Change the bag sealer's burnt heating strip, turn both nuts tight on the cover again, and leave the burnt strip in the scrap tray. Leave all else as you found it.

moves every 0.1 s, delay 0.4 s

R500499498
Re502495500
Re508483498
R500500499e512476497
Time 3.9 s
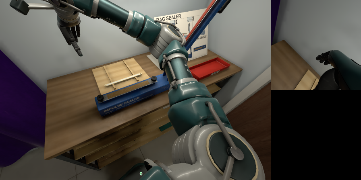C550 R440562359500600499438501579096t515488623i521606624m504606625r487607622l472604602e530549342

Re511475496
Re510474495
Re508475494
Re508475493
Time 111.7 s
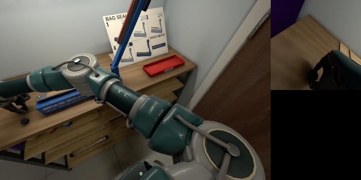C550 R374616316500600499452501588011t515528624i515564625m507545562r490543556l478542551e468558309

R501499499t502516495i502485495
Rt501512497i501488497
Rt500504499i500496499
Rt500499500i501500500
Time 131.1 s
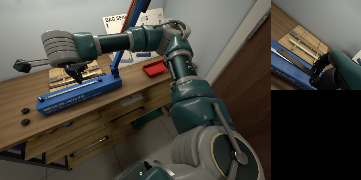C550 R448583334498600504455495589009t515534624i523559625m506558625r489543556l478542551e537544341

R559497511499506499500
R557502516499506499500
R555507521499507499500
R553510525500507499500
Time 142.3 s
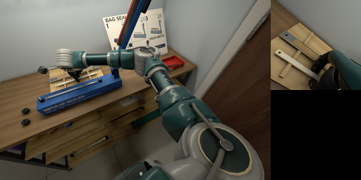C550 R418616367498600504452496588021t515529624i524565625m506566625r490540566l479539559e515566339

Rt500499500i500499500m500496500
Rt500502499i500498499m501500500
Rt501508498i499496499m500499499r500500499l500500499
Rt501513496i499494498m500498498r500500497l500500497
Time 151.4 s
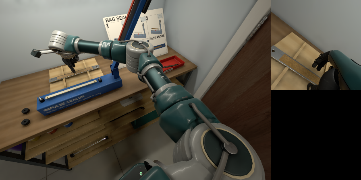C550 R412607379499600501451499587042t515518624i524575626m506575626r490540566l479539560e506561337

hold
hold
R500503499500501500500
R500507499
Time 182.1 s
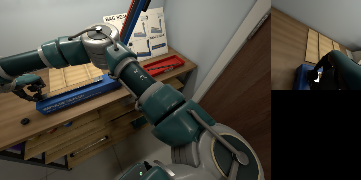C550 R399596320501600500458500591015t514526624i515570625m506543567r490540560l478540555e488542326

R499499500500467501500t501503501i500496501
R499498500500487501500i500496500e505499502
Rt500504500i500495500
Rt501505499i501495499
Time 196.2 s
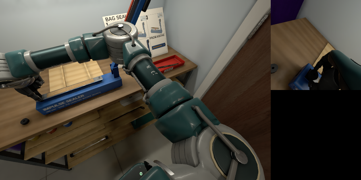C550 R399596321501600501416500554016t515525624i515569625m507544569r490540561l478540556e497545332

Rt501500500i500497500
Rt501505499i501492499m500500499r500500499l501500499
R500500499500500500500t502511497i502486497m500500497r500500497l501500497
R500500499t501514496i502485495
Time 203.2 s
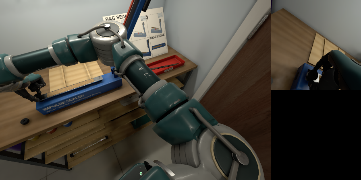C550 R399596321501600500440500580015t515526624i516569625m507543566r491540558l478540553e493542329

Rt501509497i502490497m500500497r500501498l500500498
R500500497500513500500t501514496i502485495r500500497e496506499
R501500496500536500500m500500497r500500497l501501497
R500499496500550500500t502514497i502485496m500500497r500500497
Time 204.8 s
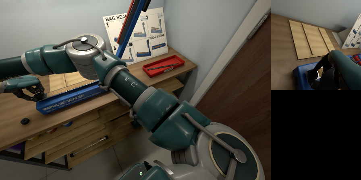C550 R400596320500600500521500598011t512529624i515567626m507544567r490540560l478540554e475545316

R500500500500445500500t501499500i501500500m500499503r500499503
R500499500500445501500t502499500i501500500m499500505
R499499500500446501500i500499500m499500505r500500502l500500502e531510516
R499499501500459501500t501505500i500494500r500501504l501499504e521502509
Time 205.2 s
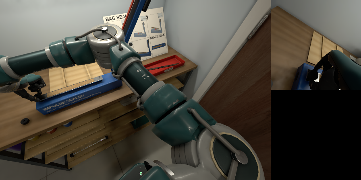C550 R399596320501600500456500590015t513526624i515569626m507544567r490540560l478540554e491545329

R499499500499481501500
Rt500501500i500498500
Rt500504499i500495498m500500499r500500499l500500499
R500500499t501509498i501490497m500500497r500500497l500500497
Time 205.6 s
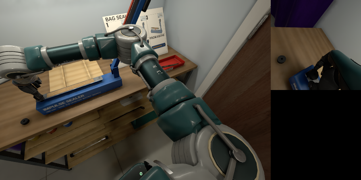C550 R399596321500600501405500532016t515525624i515570626m506543573r490540563l478540557e503547335

Rt501510497i501489497
Rt502511497i502488497m500500497r500500497l501501497
R500500498500511500500t502512497i502488497m500500497r500500497e496504499
R501500498500531500500m500500497r500500497l501501498e487502495
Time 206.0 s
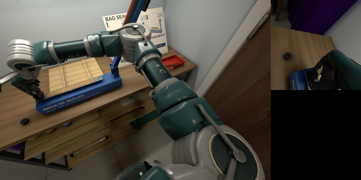C550 R399596321500600500403500524011t515528624i515566625m506543572r490540564l479539558e504546335

R501500497500548500500t502513497i502487496m500500497r500500497l500500498
R500500497501555500500t502514496i502484495m500500497l500500498
R500500497501557499500m500500497r500501497l500500498
R500500497500558499500t503514496m500500497l500501498
R500500498500558500500m500501498e454497466
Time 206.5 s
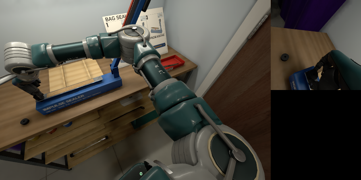C550 R399596321500600499414500551010t514529624i516566625m506543568r490540560l479540555e499546333

R499500498501558499500m500501498r499501499l500501499
R499499498501547499500t502508498i501492498m500501500
R500499498t500501500i500499500m500499501r500500501l500499500
R501499499501494500500t500499500i500501500m500499501r501499501l500499501
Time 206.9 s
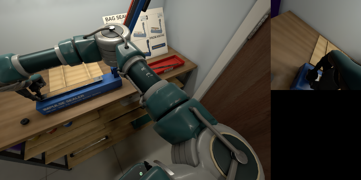C550 R399596320500600499478501598010t514530624i515565625m506543564r491541557l479541552e482543322

R501499500500467500500t500499500i500501500
R501499501500451500500t500498500i500501500
R501499500500445500500t501497500i501501500
R500500500500444500500
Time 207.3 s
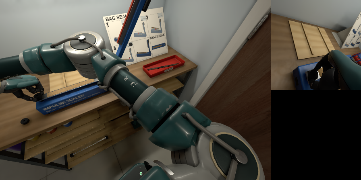C550 R400596320500600500528500596012t513528624i515567625m506544564r490541557l478541552e475544315

R500500500500444500500t501498500i500501500m500500504r500499502l500500502
R500500500500446501500t501504500i500495500m500500510r499499508l501498507
R499499500500449501500i500495499m500500508r499500507
R499499500500455501500t501502500i500497500m500501505r499501505
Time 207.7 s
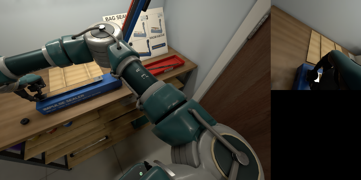C550 R399596320501600500450500587015t514525624i515569626m506543564r491541558l478541552e490542328

R499499499499474501500t500501500i500496499e510505505
R499499499499497501500t500507498i501490498m500500499r500500499l500501499e501503501
R500500498500523500500t500513496i502485496m500500497r500500497l500500497e491505497
R501500498500542500500t500507498i501493498l501500497
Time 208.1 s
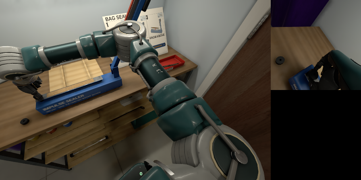C550 R399596321501600501407500538012t515528624i515567625m506543573r490540565l479539559e502546335

R501500498500553500500t501507498i501492498m500500497r500500497l501500497
R500499498500557500500t502509498i501490497m500500497r500500497
R500499498500558500500t503510498i502488497m500500497l500500498
R500499498501559499500t503512497i502487496m500500497r500500497l500500498
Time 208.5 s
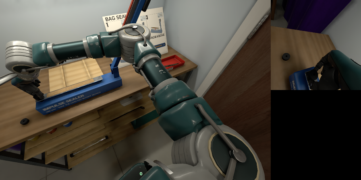C550 R399596321500600500410500544010t514529624i515565625m507544571r490540564l479539557e500546334

R500499498501559499500t503514496i502486496m500500497l500501498
R500499498501554499500t502511497i501489497l500500499
R500499498501532500500t501504499i500497499m500500501r500500501
R501499498500506500500t500499500i500501500m500500502l500500501
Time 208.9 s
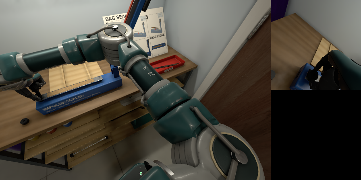C550 R399596320499600499470500595011t514528624i516565625m507544568r490540560l479539555e483543323

R501499499500478500500t501498500i501501500l500500501e515500515
R501499500500457499500t501497500i501501500
R501499501500446500500t500497500i500501500
R501500500500444500500t500497500i500502500
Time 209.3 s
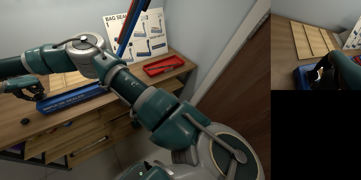C550 R399596320500600500528500596011t513528624i515566625m507544566r490540559l479539553e474545315

R501500500500445500500m500500501r500500501l501500501
R500500500500445501500i500501500m500500504r500500502l501499502
R499499500500447501500t501500501m500500505l500500504
R499500500500450501500i499498500m499500505r500500505l500500505e527508513
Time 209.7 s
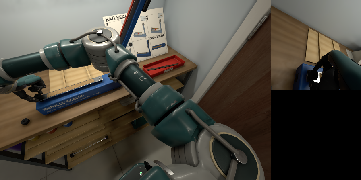C550 R399596321500600500466500594016t514525624i516568625m507544568r490540560l478539554e488544327

R499500500499467501500t501504500i499495500l500500503e514500506
R499499500499487501500t501506500i500495500
Rt501504499
Rt501507498i501493498m500500499r500501499l500500499
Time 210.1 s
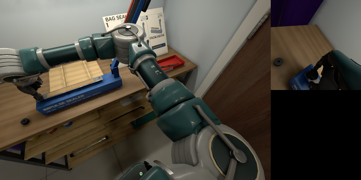C550 R399596321501600501410500543018t514524624i516570625m507544572r490540562l479539557e502547335

Rt501512497i502487496m500500497r500500497l501500497
Rt501515496i502485495
R500499498500501500500t501516496i502484495m500500497r500500497l501501497
R500500498500512500500t503527490i504474489m500500497r500500497
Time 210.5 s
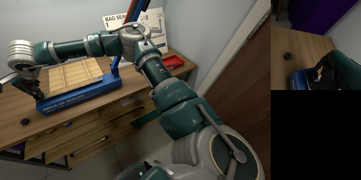C550 R399596321500600500403500523011t515528624i515566625m506543573r490540565l479539559e504546335

R501500498500526500500t504535484i506466483m500500497r500500497l500500498
R501500498500535499500t505534485i507467484m500500497r500500497l500500498
R501500499500538499500m500500497l500500498
R501500498501538500500t506532487i506468486m500500497r500501497l500501498
R501500498501538500500t506529488i506470487m500500497l500501498
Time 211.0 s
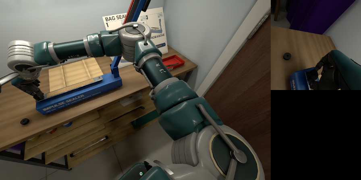C550 R399597321500600500406500535009t514530624i515564625m506544569r490540561l479540555e502544334

R501500498500538499500t505527490i505473489
R500500498500538499500t504524491i504475490m500501498r499501499l500501499
R500500498500538499500t504522492i504477492
R500500498500538500500t504521493i504478493r499501499
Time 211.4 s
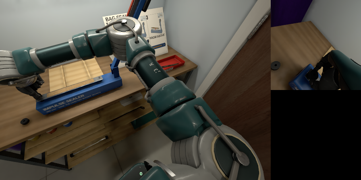C550 R399597321499600500438499578009t514530624i515565625m506544565r491541558l479540553e492540329

R500500498500538500500i504479493r500502499
R500500498501537500500t503520493
R500500498501526499500t504520494i502480493
R500500499500511499500t505520493i502479492
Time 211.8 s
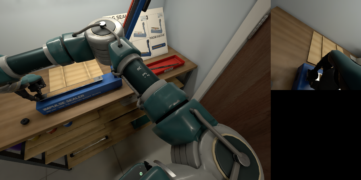C550 R399596320500600500488500599009t514530624i515565625m506545563r490542557l478541551e480540320

Rt506521493i503478492
hold
Rt505523492
Rt505524492i503476491
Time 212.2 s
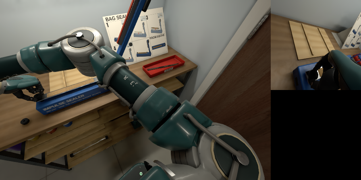C550 R400596320500600501532499595010t513530624i516565625m506545563r490543556l478541551e473542313

Rt505524491
R500501500t505525491i502475490
Ri501474489
Rt506526490
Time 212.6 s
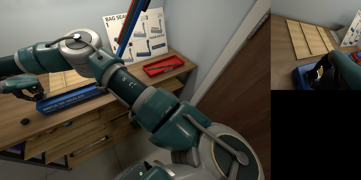C550 R399597320501600500532500595010t514530624i517565625m506545563r490543556l478541551e472542313

Rt506525491i504476491
Rt506524491i504477491
R500500499500499500500t503515496i502486496
R500500499500496500500t500503499i500497499
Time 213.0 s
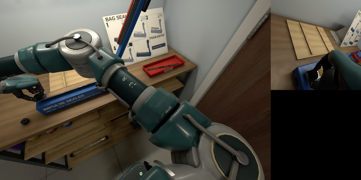C550 R399597320501600500532500595010t514530624i515564625m506545563r490543556l478541551e472542313

R500500499500486500500t500499500i500501500
R501500500500468500500t500499500i500501500
R501500500500453500500t500498500i500501500
R501500501500446501500t500498500i500501500
R500499500500444501500t500495500i500504500m500499503r500498502l500499501
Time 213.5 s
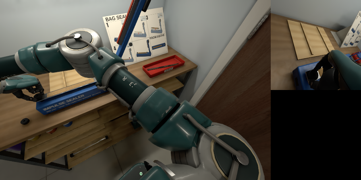C550 R399597320501600500527500596011t514529624i515566625m506545563r490543556l478541551e474542314

R500499499500444500500m500499507r500497504l501497503
R500499499500445500500t500499500i500501500m500498507r500498506l501498505
R500499500499448501500m500500503r500499505
R499499500499454501500m500500502l500500502e523509512
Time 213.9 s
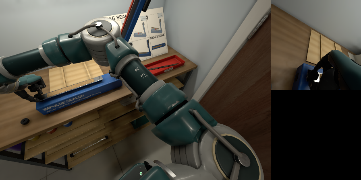C550 R399597321500600500461500592015t514526624i515568625m506545563r490543556l478541551e490539327

R498499500500472502500m500500502r500500502l500500502
Rm500499503r500500502
Rm500500502r500500502l500500502
R500499499500500500500m500500502r500500502
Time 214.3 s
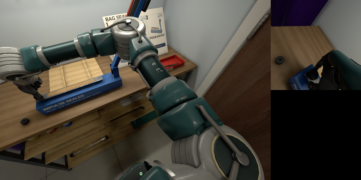C550 R399597321501600500408501538018t514524624i515570625m506543569r490540562l479539556e502543334

Rm500501502l500500502
Rr500500501
hold
Rm500501501
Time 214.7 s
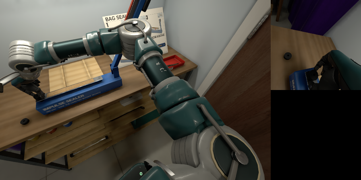C550 R399597321499600501403499523017t514524624i515570625m506543573r490540566l478539559e504543335

R500500498
R501500497
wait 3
Rt500504500i500495500
hold
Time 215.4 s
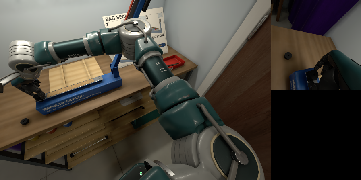C550 R399597321499600501403499523018t514524624i515570625m506543574r490540566l478539560e504543335

Rt500504500i500495500
Rt500504500i500499500
Rt501504499i501493498
Rt502514496i503483495m500500497r500500498l501501498
Rt503524491i505474490r500500497
Rt503526490i505472489m500500497r500500497l501500497
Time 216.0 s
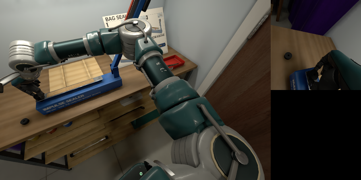C550 R399597321499600501403499523011t515528624i515566626m506544574r490540566l478539560e504543335

Rm500500497r500500497l501500497
Rm500500497r500500497
Rm500500497r500500497l500500498
Rt503524491i505474490m500500497r500500497l500500498
hold
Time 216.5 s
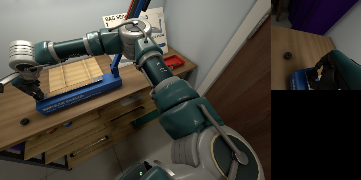C550 R399597321499600501403499523009t515530624i515565625m507544570r490540562l479539556e504543335

R500499498500509500500t503523492i502475490m500500497r500501497l500501498e496493497
R500498497499524499500t507527489i498470486m500500497l500501498
R500498498500535499500t510531486i500466483
R501498499500538500500t510530487i504468485m500501498r499501499l500501499
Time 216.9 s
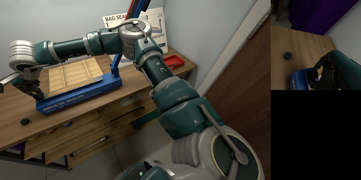C550 R399597321499600501403499523008t513531623i523564626m507544567r490540559l479540554e504543335

R501498499501538500500t509528489i504472488l500501499
R501498498501538499500t509525491i503474490r500502499
R501498498501532499500t509522492i503477491
R501498499500522500500t509520494i504479493
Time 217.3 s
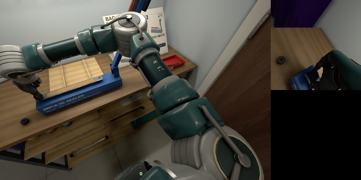C550 R399596321500600500421500561009t512530623i516564625m507544563r490541557l478541552e498538331

R501499499500496500500t509517495i503482494
hold
hold
hold
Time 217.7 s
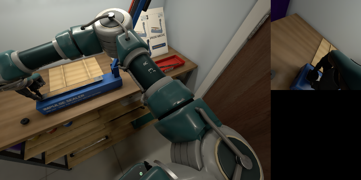C550 R399596321500600500455500589010t512530624i517564625m507545563r490543556l478542551e490535325

hold
Rt506513496i501486496
Rt502505499i500495499
Rt500499500i500501500
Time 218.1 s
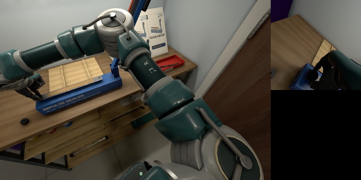C550 R399596320500600500446500584011t514529624i515565626m507545563r490543556l478542551e491536327

Rt500499500
Rt501498500i501501500
Rt500498500i500501500
Rt500496500i500503500
Rt500497500
Rm500499502r500499502l500499501
Rt501499500m500499506r500499504l501498503
R499499499t501497500i499502499l501498505
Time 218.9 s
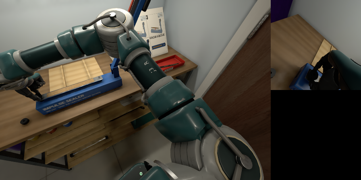C550 R399596321500600500446500584015t514527624i516568626m507545563r490543556l478542551e491536327

R500492498t501495501i499504500m500500506r500499506
R499485498m500500506
R497484495r500499505l500500502
R493489491500501500500r499500502
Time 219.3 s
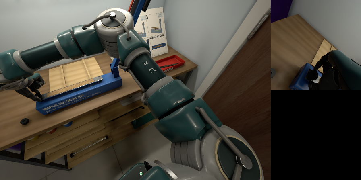C550 R399596321500600500447500585018t514523624i516570625m507544568r490542559l479540554e491536327

R488498484500502500500r500500502l500500502
R483508479500503500500r500500501l500500502
R477517472500505500500
R474521469500506500500e466520477
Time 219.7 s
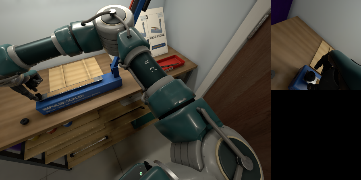C550 R398591320500600500447500585024t515519625i515574626m507543573r490540565l479539557e490533325

R476520471500505500500e469530480
R481519476500504500500e476534484
R487519483e482533488
R491519489501502501500m500500501e488528491
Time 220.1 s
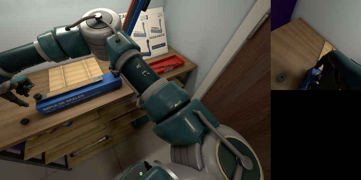C550 R390595310500600500452500588025t515519625i515574626m507544573r490540566l478539559e478537317

R496517495e493520495
R499515497e497517498
R501508499e500513501
Re499506500
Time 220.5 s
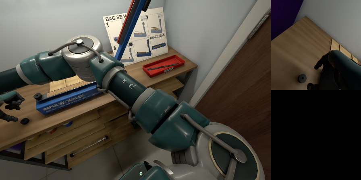C550 R383605301500600500457500590025t515519625i515574626m507543574r490540566l478539559e470550312

hold
R500501499500500500500
hold
Rt500502500i500498500
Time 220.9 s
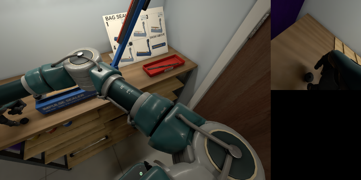C550 R382609301500600500457500590025t515519625i515574626m507543574r490540566l478539559e470556312

R501502500
R502505500500501500500
R502509500
R502511499
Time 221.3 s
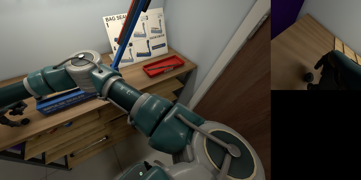C550 R382610301500600500457500590024t515519625i515574626m507543574r490540566l478539559e470556312

R501513499
R501512499e499513499
R501507499e499511499
hold
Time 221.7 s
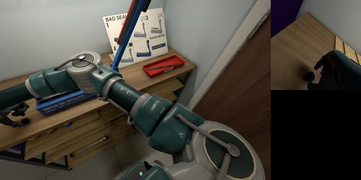C550 R383613301500600500458500591022t515521625i515572626m507543574r490540566l478539559e470557312

hold
hold
R500501500t500504500i500496500
R500501501t500506500i500493500
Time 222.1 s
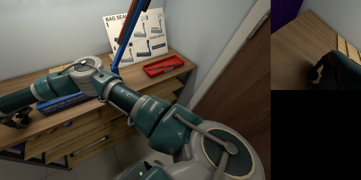C550 R383616301500600500458500591022t515521625i515572626m507543574r490540566l478539559e470561312

R501498501t500506500i500493500
R501495500t500502499i500497499
R501492499t501507498i501493498m499500499r500500499
R501491499t501513497i502488497m500500497r500500497l501500498
R500489500t501518495i502483495
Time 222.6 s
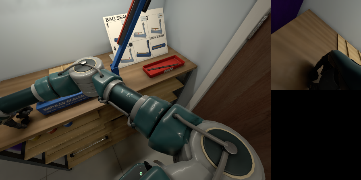C550 R383617301500600500458500591015t515525625i515568626m507543574r490540566l478539559e470561312

R500489499t501518495i502483495m500500497r500500497l501500497
Rm500500497r500500497
R501497499m500500497r500500497l500500498
Rt501516495i502484495m500500497r500500497l500500498
